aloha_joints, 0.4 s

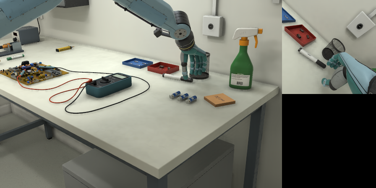R joints -3 63 -21 62 -120 -28 123, 1053 -128 46, 2 0 -100, 99 14 2, 46, tips 15 16 124, 21 77 125, 4 77 125, -12 78 122, -27 80 109. Torso joints 655. Camera 84 -804 433, 67 65 -37, 69 -73 -3
[-0.044, 1.108, -0.373, 1.090, -2.089, -0.490, 2.151, 0.48, 0.015, 0.016, 0.124, 0.021, 0.077, 0.125, 0.004, 0.077, 0.125, -0.012, 0.078, 0.122, -0.027, 0.080, 0.109, 0.655]

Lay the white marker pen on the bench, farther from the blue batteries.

[-0.175, 1.089, -0.418, 1.153, -2.069, -0.436, 2.227, 0.47, 0.015, 0.016, 0.124, 0.021, 0.077, 0.125, 0.004, 0.077, 0.125, -0.012, 0.078, 0.122, -0.027, 0.080, 0.109, 0.655]
